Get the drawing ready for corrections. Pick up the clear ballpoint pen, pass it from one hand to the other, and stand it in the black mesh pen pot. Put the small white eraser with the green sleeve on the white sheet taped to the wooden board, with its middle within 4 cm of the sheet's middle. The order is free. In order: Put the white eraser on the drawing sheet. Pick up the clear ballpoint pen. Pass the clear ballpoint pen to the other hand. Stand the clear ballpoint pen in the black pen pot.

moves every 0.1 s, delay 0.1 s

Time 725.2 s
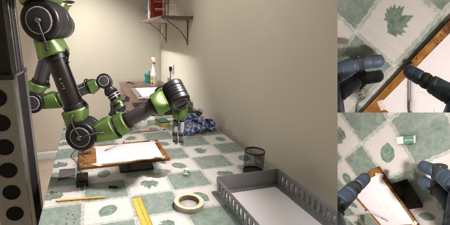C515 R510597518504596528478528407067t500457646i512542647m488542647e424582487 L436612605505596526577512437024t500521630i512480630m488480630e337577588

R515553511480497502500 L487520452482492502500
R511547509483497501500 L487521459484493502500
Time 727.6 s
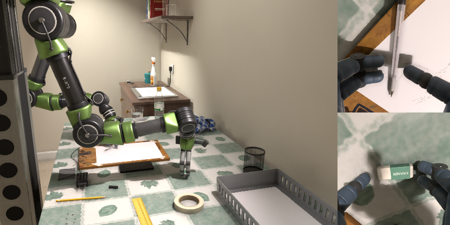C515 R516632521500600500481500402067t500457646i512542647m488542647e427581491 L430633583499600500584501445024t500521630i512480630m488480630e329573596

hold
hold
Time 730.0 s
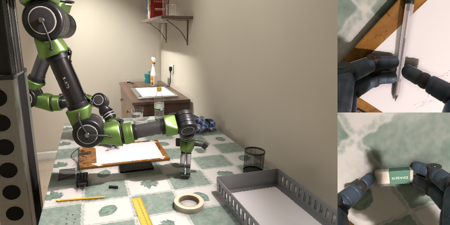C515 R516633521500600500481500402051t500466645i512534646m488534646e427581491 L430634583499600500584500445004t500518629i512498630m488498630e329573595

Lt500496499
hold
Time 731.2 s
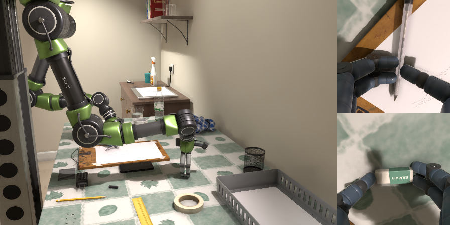C515 R516633521500600500481500402051t500466646i512534647m488534646e427581491 L430633584499600500583500445002t500516629i512498630m488498630e329573595

R489480504503496498500 L517463508495506494500
R478472509505493496500 L524458512493509491500
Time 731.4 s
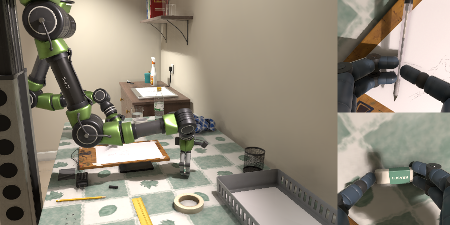C515 R515631521500600501482501402051t500466646i512534647m488534646e427581491 L432628584502600497582497443002t500516629i512498630m488498630e330574594

R467468513507490495500 L530456516491512488500
R455469519508486494500 L536455518490514487500
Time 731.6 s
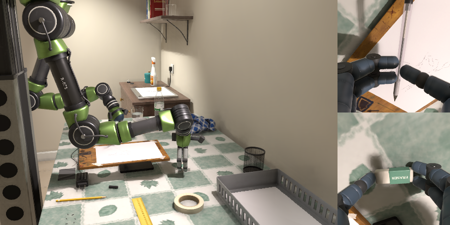C515 R511626523503600504486505401051t500466646i512534647m488534646e424582491 L437620586507599493578490438002t500516629i512498630m488498630e333575589

R448473523508484494500 L540456519490515486500
R443480529506482495500 L545458517490515486500
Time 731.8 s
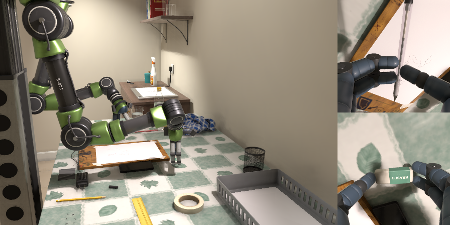C515 R504620526507599510495510401051t500466646i512534647m488534646e418583490 L444612589514598486571480433002t500516629i512498630m488498630e340577585

R442486533503482496500 L548460515490514485500
R443491537501481497500 L551463512490514485500
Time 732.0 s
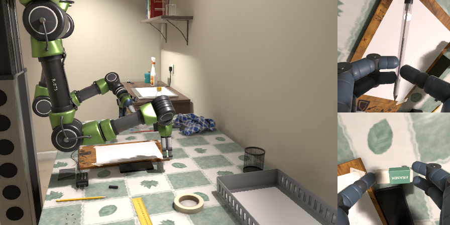C515 R494617532509599514507513401051t500466646i512534647m488534646e410584489 L452605592521595478563469428002t500516629i512498630m488498630e350581585

R444495540499480498500 L552467508491514485500
R447499542497479499500 L553473502491515485500
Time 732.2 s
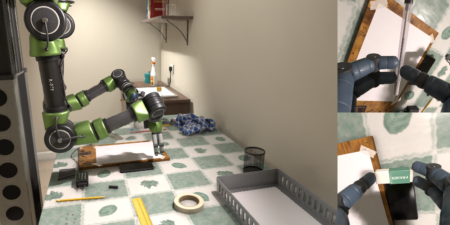C515 R484616538509598515518513402051t500466646i512534647m488534646e403584488 L461598594528591470553460425002t500516629i512498630m488498630e360583588

R449502543496478500500 L554479496492515485500
R454505543494478501500 L555486489492515484500
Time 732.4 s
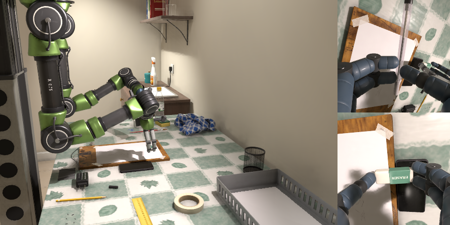C515 R475615546509599513531510405051t500466646i512534647m488534646e400584487 L471594594533587463542451423002t500516629i512498630m488498630e370584593

R457508542494478502500 L555491483492515484500
R461511540493478503500 L555495478493515483500
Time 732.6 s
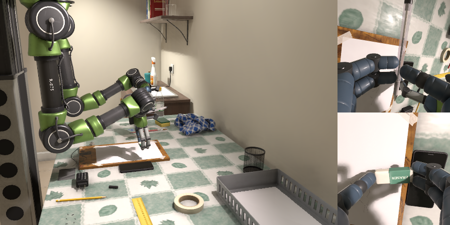C515 R467616553507599510543507410051t500466646i512534647m488534646e400584486 L481591592537582456530444422002t500516629i512498630m488498630e379584597

R465514537493478503500 L555496476494515483500
R470520533493480503500 L554497475494515483500
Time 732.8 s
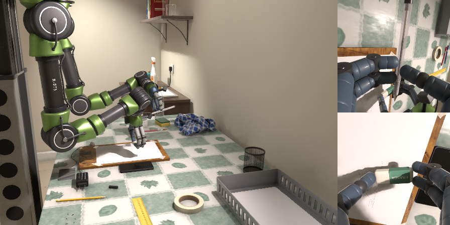C515 R460618560504600507555503416051t500466646i512534647m488534646e402584488 L491590588540576448517439423002t500516629i512498630m488498630e387583600

R474525529494483503500 L552496476495515484500
R480526522496488503500 L548494481496514485500
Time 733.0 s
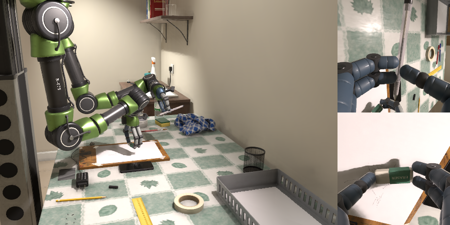C515 R455622566502600502564501424051t500466646i512534647m488534646e405584491 L501590583542570442503435424002t500516629i512498630m488498630e395582602

R486523515498493502500 L542492485497512486500
R492516507 L531492491497509490500
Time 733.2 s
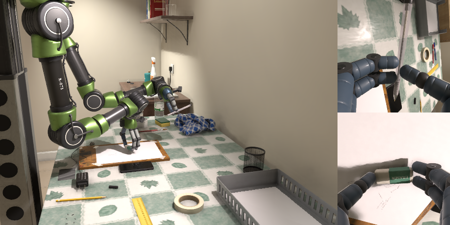C515 R451627570500600500570500428051t500466646i512534647m488534646e407584493 L510589580543565437491433426002t500516629i512498630m488498630e404579603

R495509503 L520493494498506493500
L510495497
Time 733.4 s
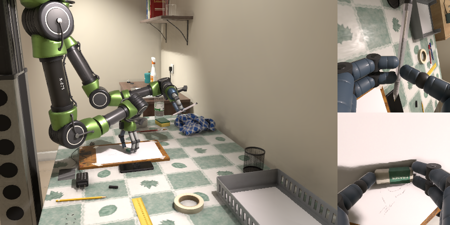C515 R450630571500600499571500429051t500466646i512534647m488534646e407584494 L515587578543561433483433428002t500516629i512498630m488498630e411576605

hold
hold
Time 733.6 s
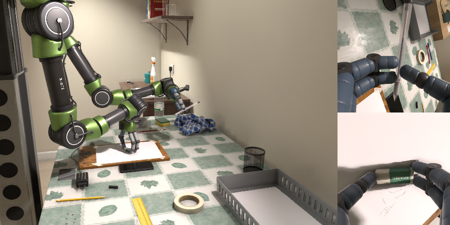C515 R450630571500600500571500429050t500467646i512534647m488534646e407584494 L517586578543559432480433429002t500516629i512498630m488498630e414575605

hold
hold
hold
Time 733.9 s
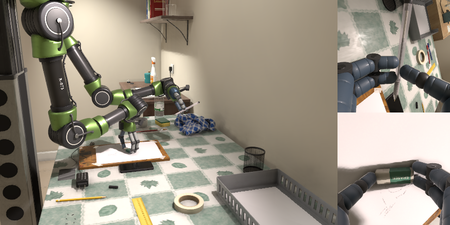C515 R450630571500600500571500429050t500467646i512534647m488535646e407584494 L517586578543559432480433429002t500516629i512498630m488498630e414575605

hold
L498499500
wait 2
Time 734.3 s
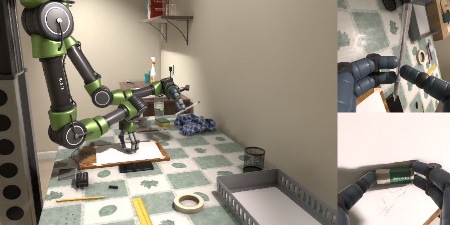C515 R450630571500600500571500429050t500467646i512534647m488535646e407584494 L517586578543559432480433429002t500516629i512498630m488498630e414575605

hold
hold
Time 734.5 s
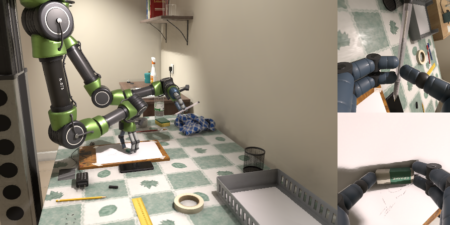C515 R450630571500600500571500429050t500467646i512534647m488535646e407584494 L517586578543559432480433429002t500516629i512498630m488498630e414575605

hold
hold
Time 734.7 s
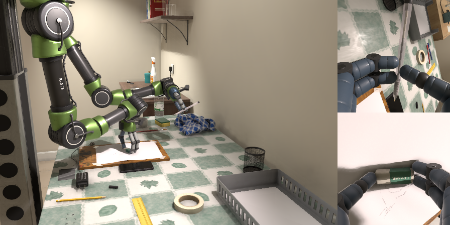C515 R450630571500600500571500429050t500467646i512534647m488535646e407584494 L517586578543559432480433429002t500516629i512498630m488498630e414575605

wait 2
Ri500495499
Rt500500499i500500499m500499500
Rt500493500i500505500m500505500
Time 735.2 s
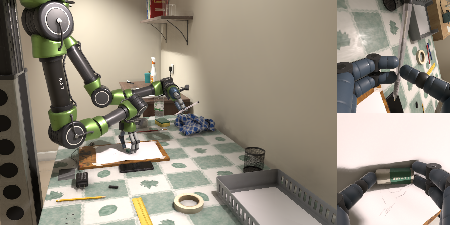C515 R450630571500600500571500429050t500467646i512534647m488535646e407584494 L517586578543559432480433429002t500516629i512498630m488498630e414575605

Rt500490500i500508500m500507500
Rm500507500
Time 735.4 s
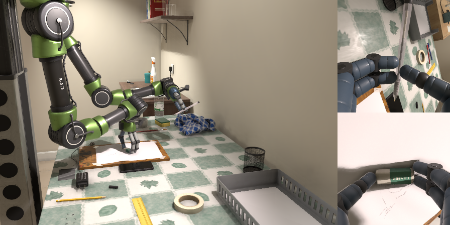C515 R450630571500600500571500429054t500465645i512536646m488536646e407584494 L517586578543559432480433429002t500516629i512498630m488498630e414575605

R500500499i500507500m500504500
Ri500506500
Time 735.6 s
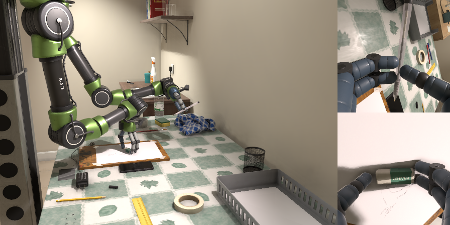C515 R450630572500600500571500429064t500458646i512539646m488541646e407584494 L517586578543559432480433429002t500516629i512498630m488498630e413575605

Ri500505500
R500499499i500504500
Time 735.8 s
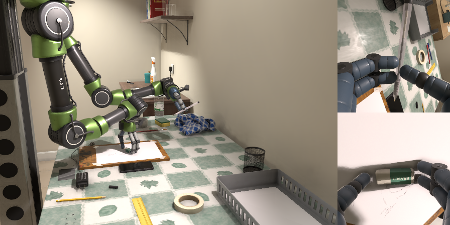C515 R450630571500600500571500429067t500457645i512541646m488542646e407584494 L517586578543559432480433429002t500516629i512498630m488498630e414575605

R500496499
R502490498501500500500
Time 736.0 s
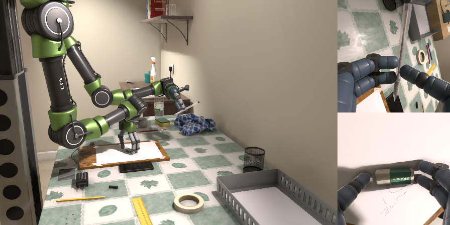C515 R450630571500600500571500429069t500457645i512543646m488542646e407584494 L517586578543559432480433429002t500516629i512498630m488498630e414575605

R508480496503502501500i500498500
R516471493506504501500
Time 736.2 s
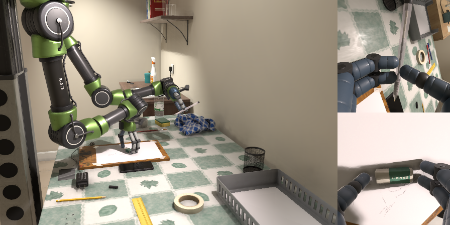C515 R450629571499600500571500429069t500457645i512545646m488542646e407584494 L517586578543559432480433429002t500516629i512498630m488498630e414575605

R527463488510506502500
R536459483513508503500
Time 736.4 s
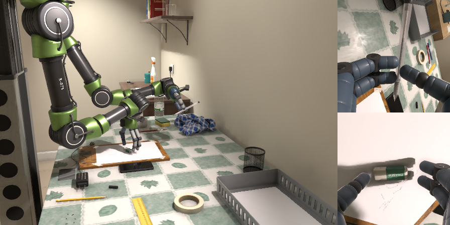C515 R454623570499600504569504427069t500457645i512543646m488542646e408584493 L517586578543559432480433429002t500516629i512498630m488498630e414575605

R544458479515510504500
R548459478515510504500
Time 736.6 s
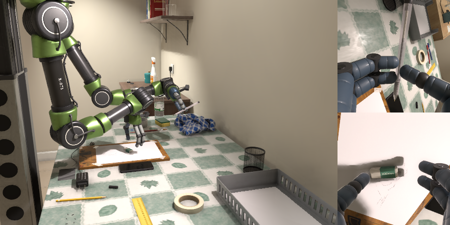C515 R461616567497599513565512425068t500457645i512543646m488542646e409584493 L517586578543559432480433429002t500516629i512498630m488498630e414575605

R550461477514510503500
R551462477513509502500
